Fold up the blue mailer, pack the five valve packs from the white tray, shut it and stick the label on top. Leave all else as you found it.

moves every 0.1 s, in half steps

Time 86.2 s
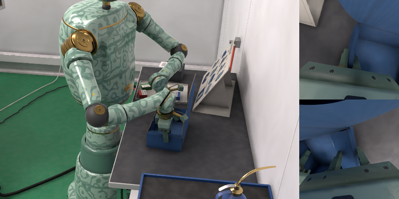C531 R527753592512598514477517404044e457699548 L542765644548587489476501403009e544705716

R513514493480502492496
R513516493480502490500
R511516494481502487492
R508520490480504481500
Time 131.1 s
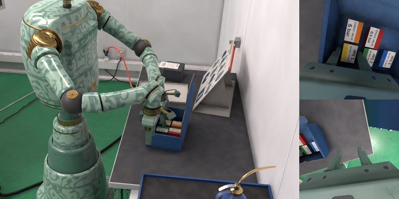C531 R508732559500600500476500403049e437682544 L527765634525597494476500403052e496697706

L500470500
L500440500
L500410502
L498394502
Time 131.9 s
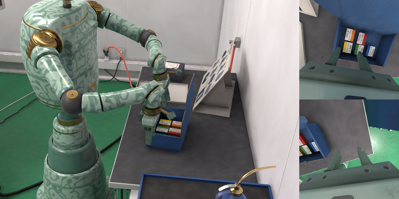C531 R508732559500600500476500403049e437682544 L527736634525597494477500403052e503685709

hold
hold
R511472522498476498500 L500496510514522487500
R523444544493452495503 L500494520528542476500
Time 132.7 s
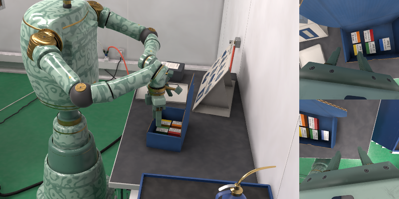C531 R515716572505600495525494403052e445676548 L528735640547588505442535426052e504682709

R529432555493442495500 L502496522533550473500
R529432555493442495504 L502496522533550471500
R532434557493442495500 L502498520535552471500e505490515
R533436555493442495505 L501500516535552471500e505488515
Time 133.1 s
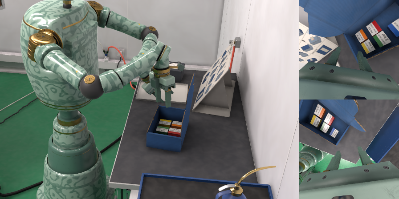C531 R521702583511599493563487423052e454670554 L528734644566575504431562463052e505681712

R543442553493442495500 L501502514533550471500e505492517
R555448550493442495506 L501504514533550473500e506492519
R568458544493442495500 L500508512533552473500e505488517
R577470538493446495500 L500510508533550471497e505486515
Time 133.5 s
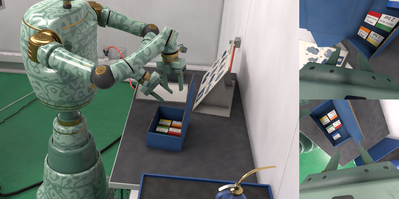C531 R532691593517598494588482457058e463666567 L529735647579561493440580507052e506679716

R587486530495460495500 L499518504531548473497e504486509
R588498521497474496500 L498524502528542476500e503488504
R555504512497488496500 L500516500516526487500
R521500502 L498506500
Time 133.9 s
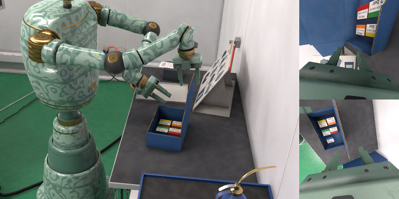C531 R548690598518598496596481477058e471661586 L529739648584550481459584536049e506676717

hold
R499498496 L498500498500500500500
L500500500
hold
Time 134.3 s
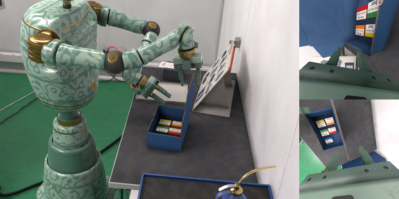C531 R549689598520598495595479477058e471661586 L529739647584550479460583538049e506676717

hold
hold
hold
hold
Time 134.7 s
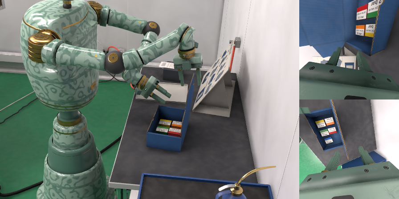C531 R549690598521598495595479477058e471661585 L529739647584550479460583538049e507676717

R498540498498500490497 L498506500
R497580496496500480500 L498512498502498500500
R495594495495500474497 L498516498
R494580499495500473500 L498514498
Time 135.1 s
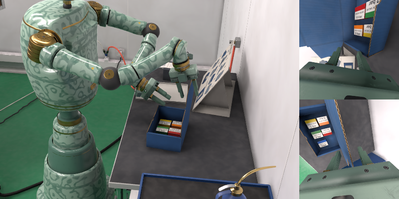C531 R548704598534594492591465478052e467675578 L529741647584550480460583538049e506678716

R489550504497500482497 L498510502
R485522505498500492500
R488508502494500481497 L500506502500500502503
R494506499488500460500 L500506502500500502503
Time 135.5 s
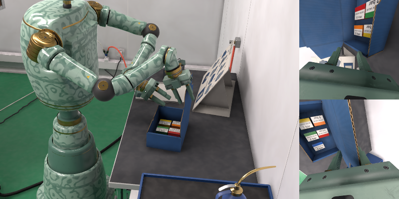C531 R546709598544589490587455479046e461685572 L529742647585549480460584538050e506678716

R498506498484502440497
R500506498482500430500
R500508498481500426497
R500510498479500425500
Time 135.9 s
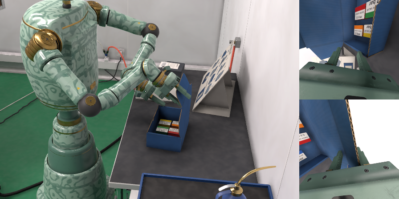C531 R545709598583552480550414487042e448698564 L529742647585549480460584538050e506678716

R504512497479500425497
R504510497479500425500
R504510497479500423497e460546512
R502510498479500425500e474540525
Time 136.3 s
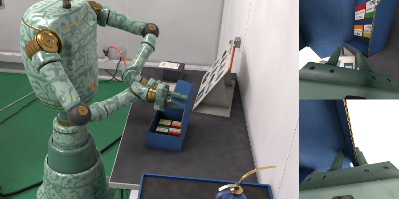C531 R545710598597498476498400500037e437708563 L529742647585549480460584538050e506678716

R502510500481498432497e490532533
R502506500488498462500
R502504500495500487497
hold
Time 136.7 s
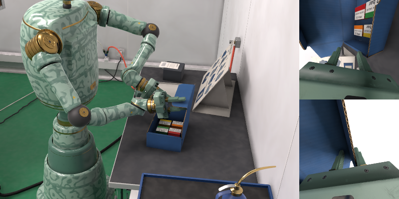C531 R545711599594474478475403506031e436713568 L529742647585549480460584538050e506678716

R502502498500500500497
hold
R502502498500502500497
hold
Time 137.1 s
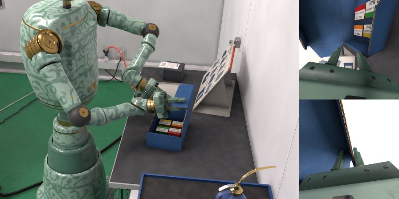C531 R544711599594474477475403505026e436713568 L529742647585549480460584538050e506678716

R504502499498500500497
R504502499498500500500
R502502498500502500497
R502502498
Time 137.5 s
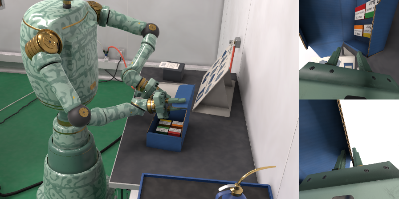C531 R545711599594474478475403506021e436713568 L529742647585549480460584538050e506678716

R502500500500500500497 L500500500500500500500
hold
R502500500500500500497
hold
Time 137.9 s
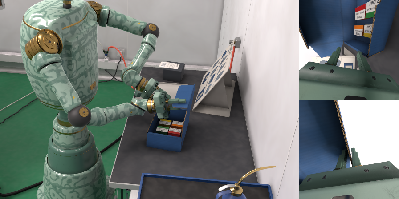C531 R545711599594474478475403505016e436713568 L529741647585549480460584538051e506678716

R500500500500500500497
hold
R500500500498500500497
hold
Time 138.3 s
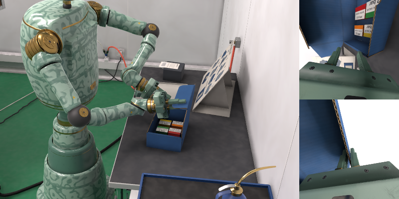C531 R545711599594474478475403506010e436713568 L529741647585549480460584538051e506678716

R502500500500500500497
hold
R502502500500500498497
R502502500499502494507 L500504500
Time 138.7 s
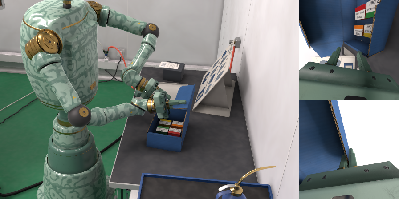C531 R545711599594474478474404505002e436713568 L529741647585549480460584538051e506678716

R506504499495502487500 L500508502500500502500
R506504499492502479500 L500510502501502504500
R504504499491502475500 L500510502
R502502500495500483505 L500510502500500502500
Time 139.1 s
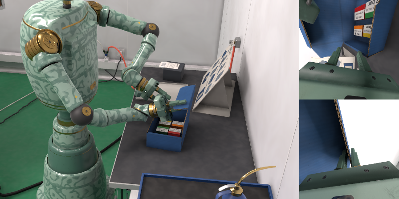C531 R545712599590461478463408510012e438714572 L529742647584550479460583538050e506678717

R498502500501500504500
R494502501506500519506
R494500501507500527500
R494500501508500529506
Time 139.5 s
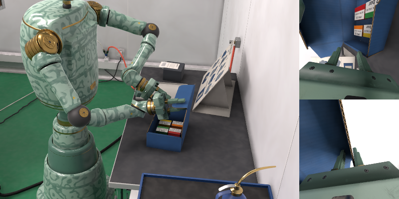C531 R544712599594473478474404506030e436714569 L529742647584549479460584538050e506678717

R494500503507500527500
R489498504508500529507
R479494506509500533500e489492478
R471492508509500535507e489490478
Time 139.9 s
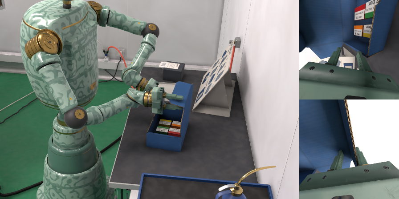C531 R540711600597496477496400501045e433713565 L529742647584549479460584538050e506678717

R469490508509500537500e495492485
R469486510509500537503e500494492
R473478509509500537500e510492498
R475472507509500537500e517490505
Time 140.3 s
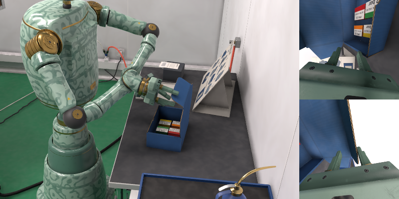C531 R534707601595523478523403495047e432711562 L529742647584549479460584538050e506678717

R477470507510500539500e525492513
R485460505511502545500e546488528
R498440502515502558500e582470553
R520428498518502570500e613444576
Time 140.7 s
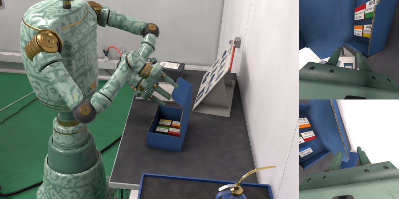C531 R532697602580557481556418487047e442708568 L529742647584549480460584538050e506678717

R544438493519500576500
R557462491519500574500
R555496491519500566500
R545516491515500556500
